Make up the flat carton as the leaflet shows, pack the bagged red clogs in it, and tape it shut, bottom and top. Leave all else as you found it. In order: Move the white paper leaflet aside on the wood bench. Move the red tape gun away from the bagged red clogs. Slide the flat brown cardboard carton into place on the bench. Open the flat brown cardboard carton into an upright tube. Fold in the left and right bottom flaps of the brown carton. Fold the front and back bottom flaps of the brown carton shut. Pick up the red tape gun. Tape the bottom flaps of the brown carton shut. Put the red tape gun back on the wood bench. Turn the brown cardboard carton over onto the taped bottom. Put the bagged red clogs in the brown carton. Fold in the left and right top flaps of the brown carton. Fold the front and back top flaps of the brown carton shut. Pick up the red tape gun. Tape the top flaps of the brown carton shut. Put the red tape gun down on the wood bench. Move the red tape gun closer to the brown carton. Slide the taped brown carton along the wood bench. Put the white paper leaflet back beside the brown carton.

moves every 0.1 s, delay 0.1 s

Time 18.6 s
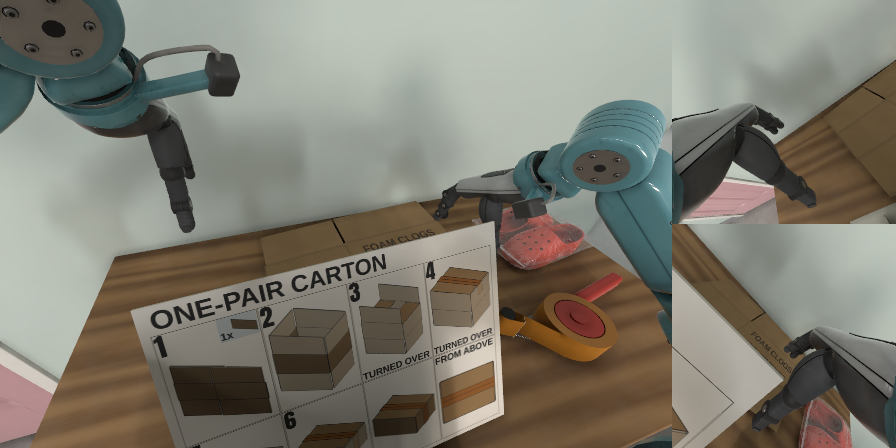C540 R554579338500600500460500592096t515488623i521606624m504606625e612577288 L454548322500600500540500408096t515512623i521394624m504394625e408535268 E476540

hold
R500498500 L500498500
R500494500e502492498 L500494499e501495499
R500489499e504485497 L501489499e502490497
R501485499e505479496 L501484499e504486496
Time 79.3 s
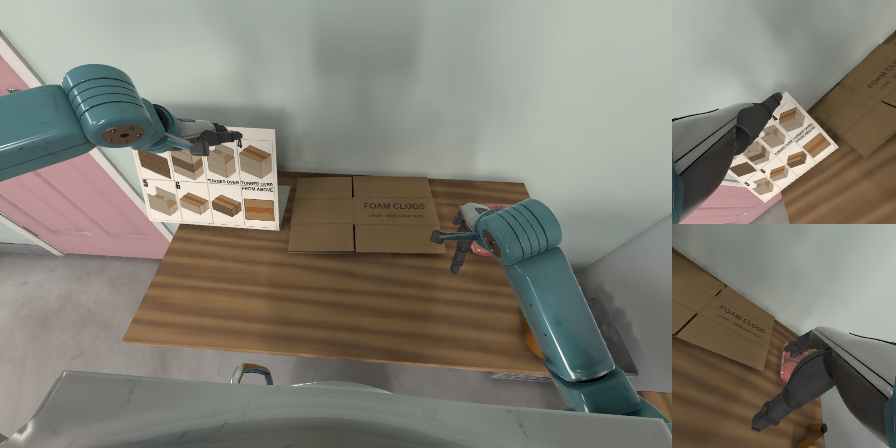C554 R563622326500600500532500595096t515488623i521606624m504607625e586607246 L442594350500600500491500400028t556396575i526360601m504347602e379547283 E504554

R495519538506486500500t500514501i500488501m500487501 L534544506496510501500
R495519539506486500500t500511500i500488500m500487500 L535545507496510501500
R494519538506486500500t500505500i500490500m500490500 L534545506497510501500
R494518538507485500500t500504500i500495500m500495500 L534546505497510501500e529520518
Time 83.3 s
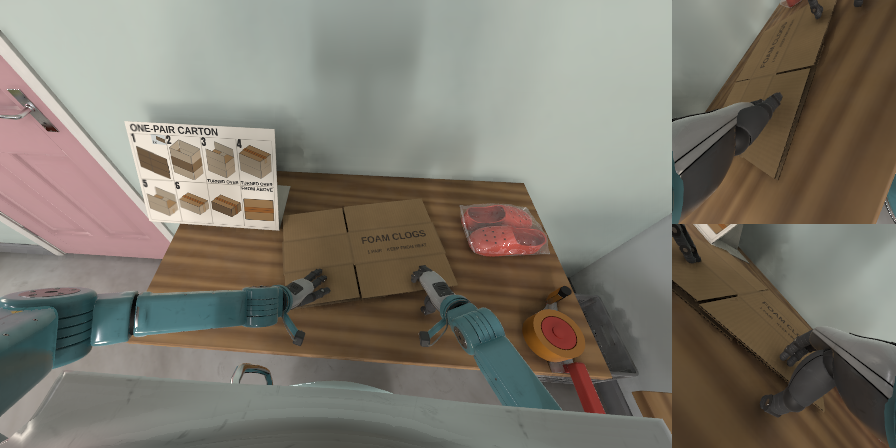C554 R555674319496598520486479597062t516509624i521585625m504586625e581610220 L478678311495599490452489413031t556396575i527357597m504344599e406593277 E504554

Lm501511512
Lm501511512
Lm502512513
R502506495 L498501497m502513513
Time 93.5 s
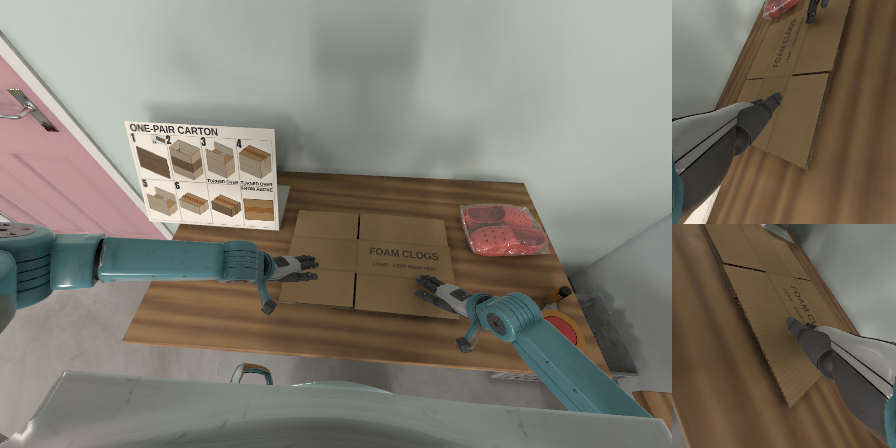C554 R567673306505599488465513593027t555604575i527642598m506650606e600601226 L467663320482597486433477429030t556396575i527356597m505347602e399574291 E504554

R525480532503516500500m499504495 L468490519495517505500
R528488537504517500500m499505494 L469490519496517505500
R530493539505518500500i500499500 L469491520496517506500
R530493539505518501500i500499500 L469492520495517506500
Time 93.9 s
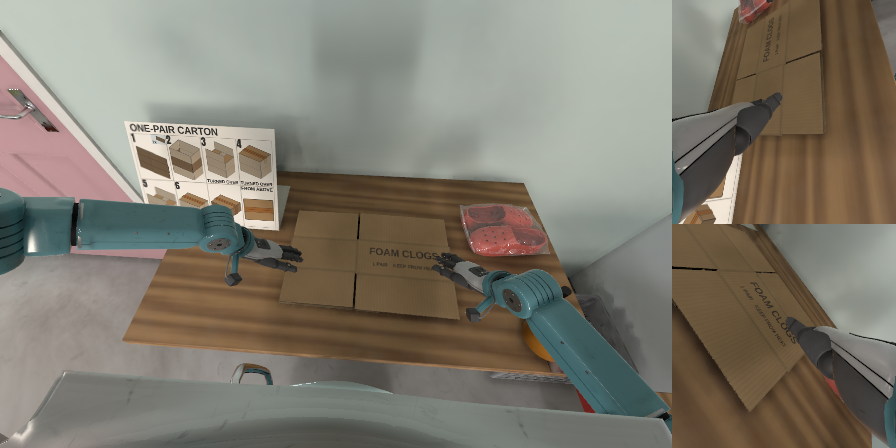C554 R576664318502600491485509598028t555604575i527641600m505652603e600602230 L453659328472595485420468449030t556396575i527356597m505347602e396563295 E504554

R530494539505518500500i500503496 L468491519495517505500
R528495537505517500500 L470491517496516504500
R517497523504511500500 L481495510498510503500
R506499508 L493498503499504502500
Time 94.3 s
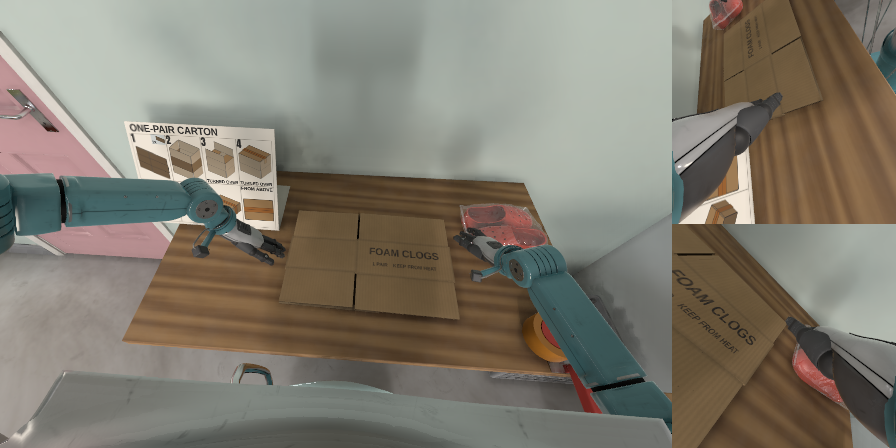C554 R589661335500600498511502599028t555604575i526640602m504653602e596603240 L439655336461591488413460472030t556396575i527356597m505347602e396558297 E504554

hold
hold
R500500500
hold
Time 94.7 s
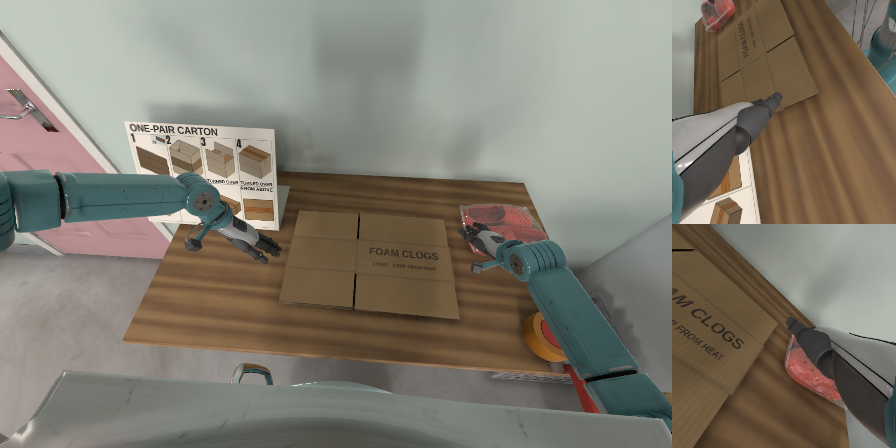C554 R591661337500600500515500599028t555604575i526640601m504653602e595604242 L437654337460591488413458475030t556396575i527356597m505347602e396558297 E504554

L500501500
hold
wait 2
R490502491498495500500 L512504494502493498500
R480504481497490500500 L525508489503486495500
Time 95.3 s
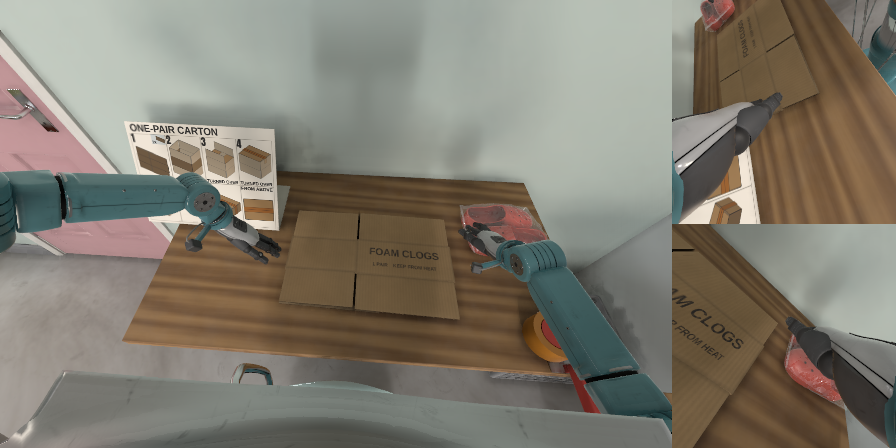C554 R590661337500600500514500599028t555604575i526640601m504653602e595604241 L438655337460591488413458474030t556396575i527356597m505347602e397558297 E504554

R475506476496488499500 L531510487504483494500e504505501
R475507476496487499500 L531510488505483494500
R475508477496487500500 L531511489505484494500
R475508478496487500500 L530511488504483494500
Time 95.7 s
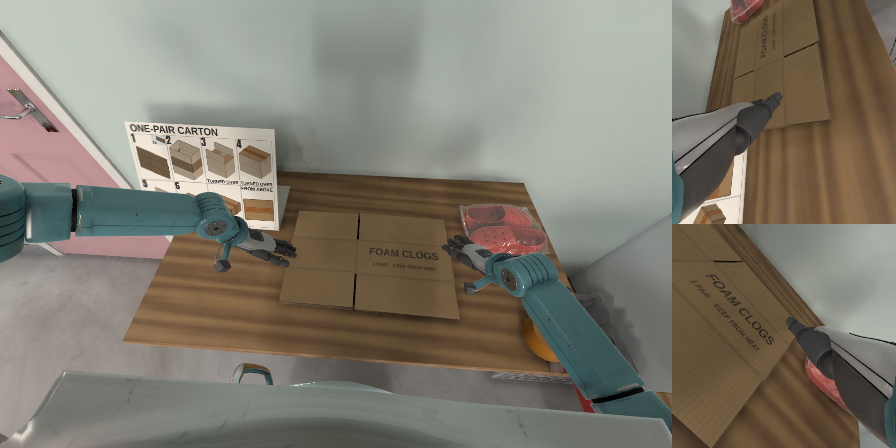C554 R580664327502600494496506600028t555604575i526640601m504653602e596603236 L451659332471594486419467451030t556396575i527356597m505347602e398561297 E504554

R474507478496487500500 L530510488504483494500
R475507478496488500500 L530510488504483495500
R476509478496488500500 L531511488504483495500
R479512481497489500500 L530511489505483494500
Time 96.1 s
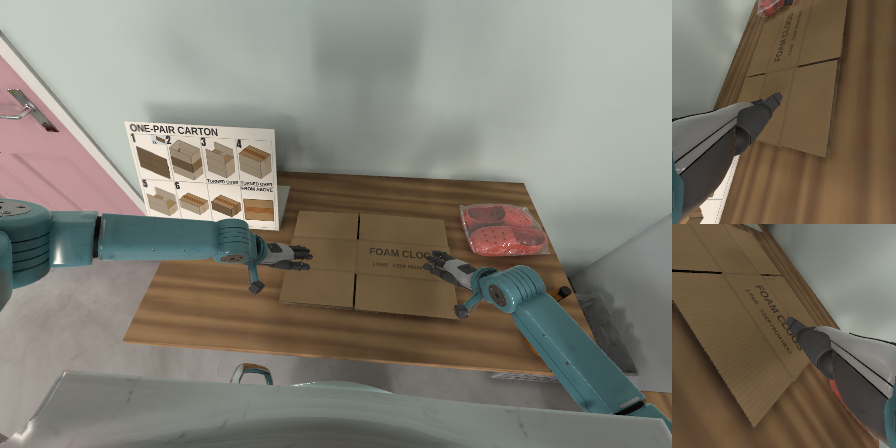C554 R569667317504599489477511597028t555604575i526640601m504653602e597603233 L465664327482597485432476431030t556396575i527356597m505347602e400570294 E504554

R485514487498493500500 L528514489505484494500
R491515492498496501500 L524517491504486495500
R496516496 L517521494502491497500
R499517500 L508523497501496499500e513515496
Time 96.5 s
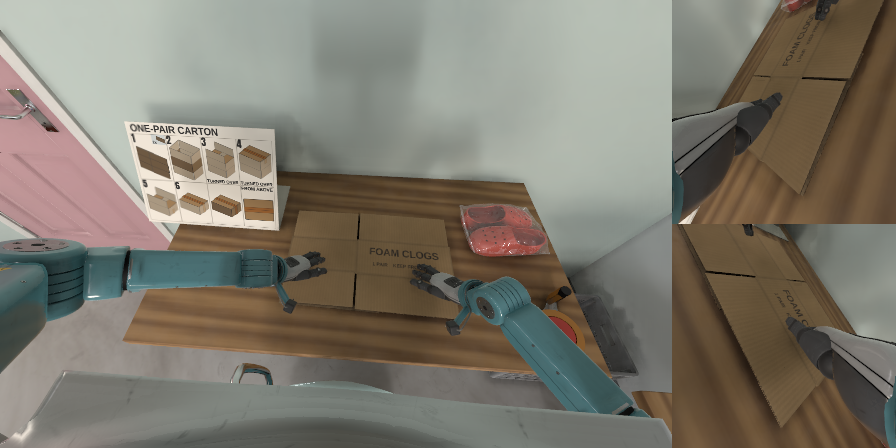C554 R563673312504599486468514594028t555604575i526640601m504653602e596604232 L476670323492599487447485417030t556396575i527356597m505347602e405582289 E504554

R499517501 L503523499e511511497
R500515500m500499502 L501521500e509509497
R500513498i501503496m500499502 L500514499500500500500e506506498
R501511498m501497505 L500509498m501502503
